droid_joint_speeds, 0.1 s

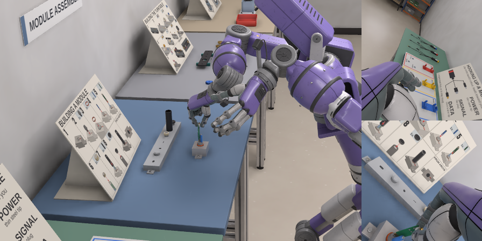R joints 134 12 -98 110 -117 102 -87, 494 6 113, 3 -29 -96, 100 -6 5, 0, tips 17 38 124, 16 56 125, 7 45 63, -10 43 55. L joints 106 111 -32 132 -110 92 -33, 378 482 372, 90 2 -43, 14 -95 26, 96, tips 15 12 123, 21 -106 124, 4 -106 125, -13 -107 122. Torso joints 362. Base. Camera 203 1880 988, 17 -89 -41, -99 -17 -5

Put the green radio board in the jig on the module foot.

[0.00, 0.00, 0.00, 0.00, 0.00, 0.00, 0.00, 1.00, 0.000, 0.000, 0.000, 0.000, 0.000, 0.000, 0.000, 0.000, 0.000, 0.000, 0.000, 0.000, 0.00, 0.00, 0.00, 0.00, 0.00, 0.00, 0.00, 0.00, 0.000, 0.000, 0.000, 0.000, 0.000, 0.000, 0.000, 0.000, 0.000, 0.000, 0.000, 0.000, 0.000, 0.000, 0.000, 0.00]
